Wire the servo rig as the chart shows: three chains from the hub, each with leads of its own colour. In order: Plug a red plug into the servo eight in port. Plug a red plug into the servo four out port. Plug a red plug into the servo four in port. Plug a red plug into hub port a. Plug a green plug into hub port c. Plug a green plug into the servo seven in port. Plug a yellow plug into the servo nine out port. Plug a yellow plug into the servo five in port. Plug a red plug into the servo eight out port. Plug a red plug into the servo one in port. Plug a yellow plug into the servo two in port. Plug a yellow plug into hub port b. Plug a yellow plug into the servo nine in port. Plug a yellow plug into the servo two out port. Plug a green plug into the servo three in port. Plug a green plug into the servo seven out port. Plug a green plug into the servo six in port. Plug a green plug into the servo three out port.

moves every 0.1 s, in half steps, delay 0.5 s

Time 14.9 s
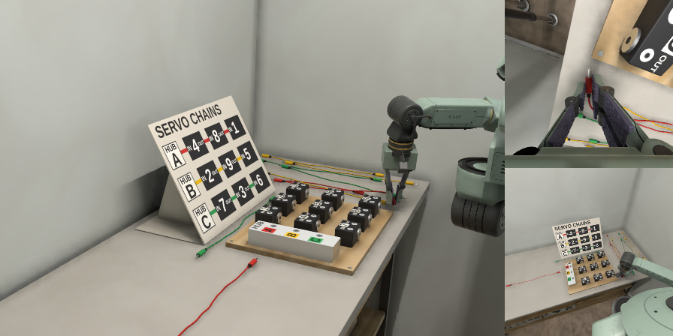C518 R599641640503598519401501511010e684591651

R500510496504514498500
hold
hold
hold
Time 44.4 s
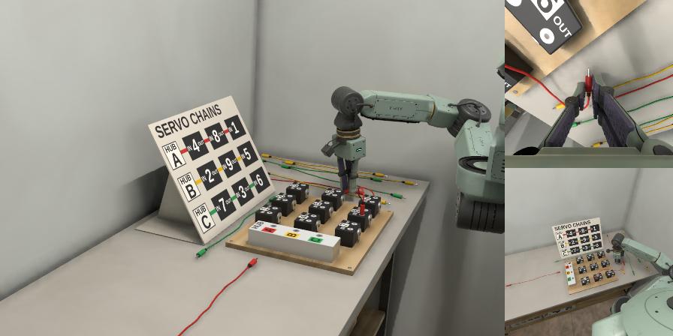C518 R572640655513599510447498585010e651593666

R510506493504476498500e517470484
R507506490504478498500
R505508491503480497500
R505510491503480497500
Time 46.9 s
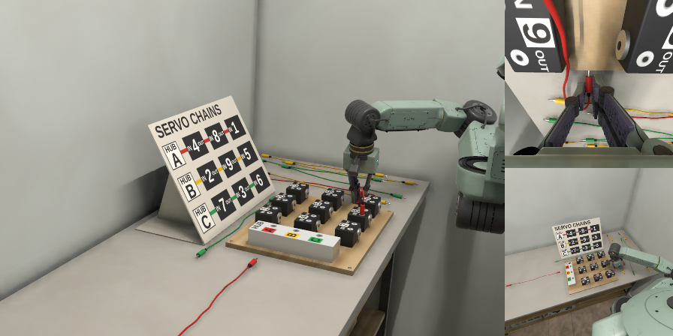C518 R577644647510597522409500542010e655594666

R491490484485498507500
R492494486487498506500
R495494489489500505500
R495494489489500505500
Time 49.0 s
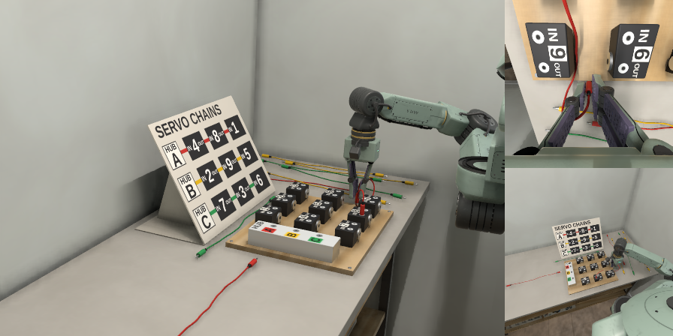C518 R575638641500600500409500542010e658600667

R481454493502500499500
R476462487505500496500
R467468471506500495500
R458472457509500496500e436464490
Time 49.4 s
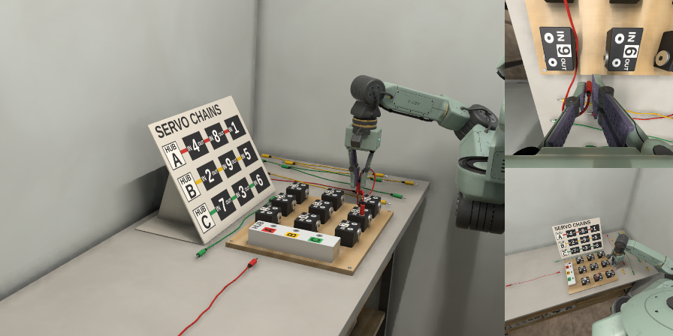C518 R574630642500600500409500542010e657596666

R452474443509500496500e415472493
R448478434508500494500
R448488429506500495500
R455496430505500497500e427470476
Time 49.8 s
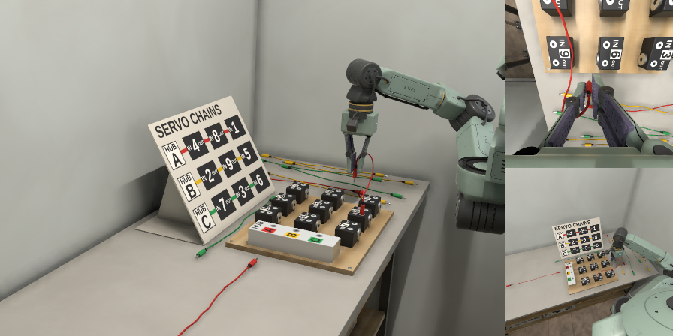C518 R570619639502600502409501542010e648586664

R459500435e426498488
R459502435e425506490
R464506440
R468506440e439504482
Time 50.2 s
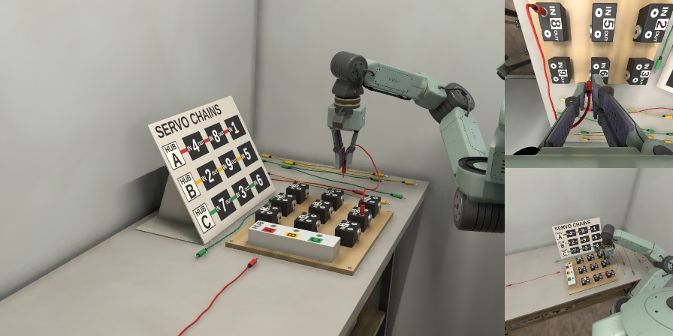C518 R560614628506600508409502542010e634581661

R469508437e431516483
R468514440
R470518444
R475520450
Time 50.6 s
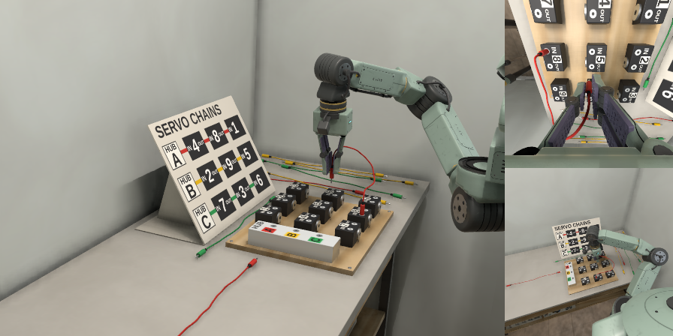C518 R551614614507599511409502542010e617577657

R482524462
R489526476e469522499
R496530491e470542512
R499534498
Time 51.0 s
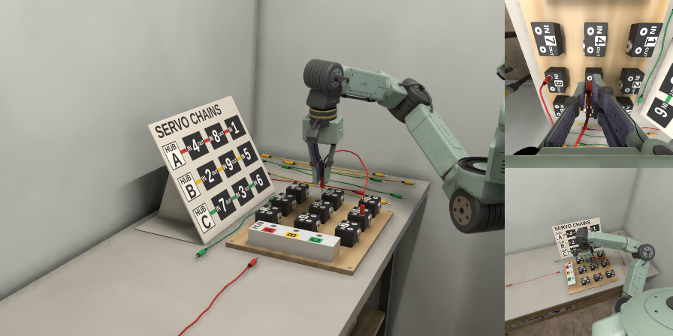C518 R543616600507599511409502542010e603578653

R500522500
hold
hold
R499502503
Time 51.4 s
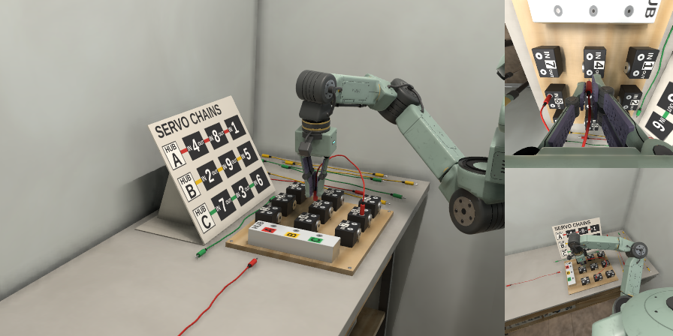C518 R539621592507599510409502542010e594582651

R498506501
R500506500
R500506500
R500506500
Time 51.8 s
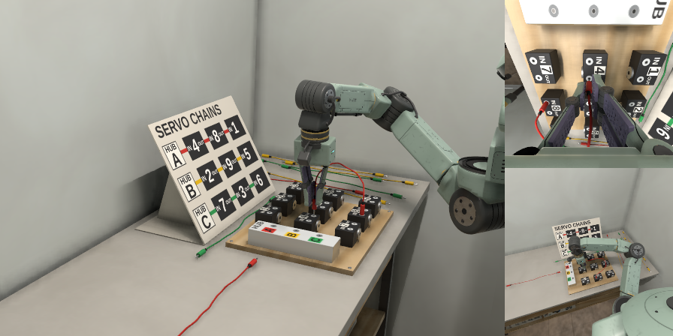C518 R539625591507599510409502542010e594584651

R500508500
R500512500
R498512501
hold
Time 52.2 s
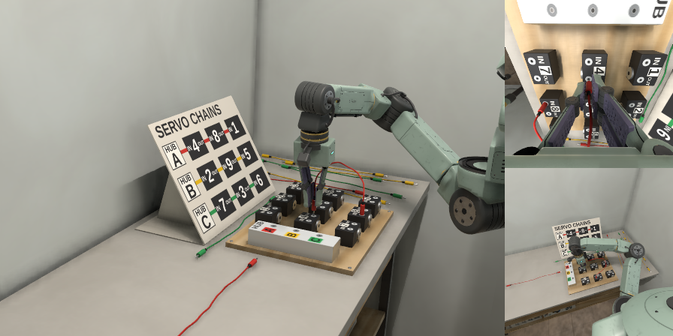C518 R539626592507599510409502542010e594584652

hold
hold
R499508503
R499512503
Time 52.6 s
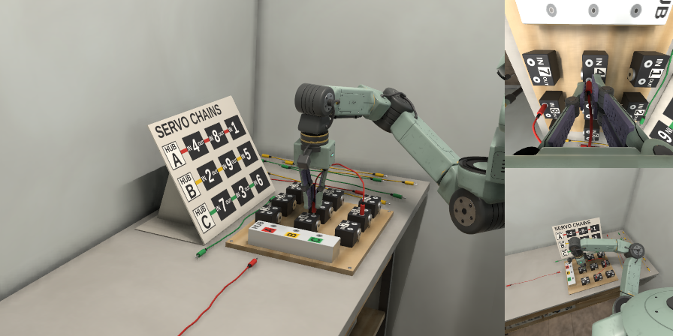C518 R539627591507599510409502542010e593585652

R499516503
R498518501
R500520500
R500518500
R500520500
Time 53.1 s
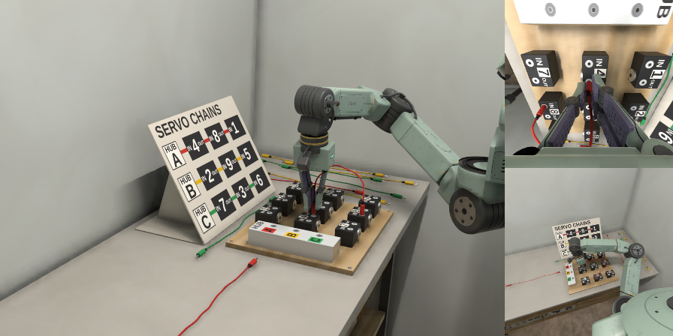C518 R539628591507599510409502542010e593585652

hold
hold
R501510502
R500500500
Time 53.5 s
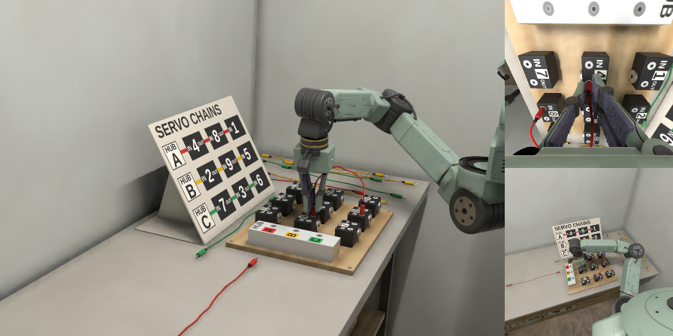C518 R539630591506599511409501542010e593586652

R500498500
hold
hold
R499502498
R501506497
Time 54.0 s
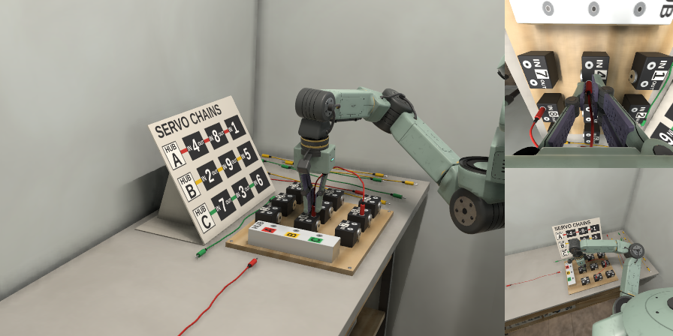C518 R539630591506599511409501542010e593586652

R501510497
R501514497
R499516498
hold
hold
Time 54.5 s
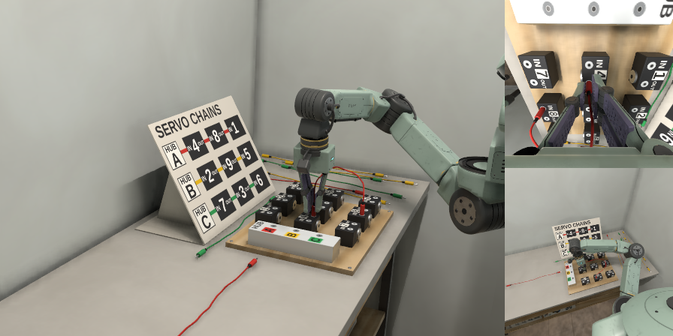C518 R539630591507599511409501542010e593586652

R499508498
R499500498497498499515
R499500498498498501506
R502500499500500500500
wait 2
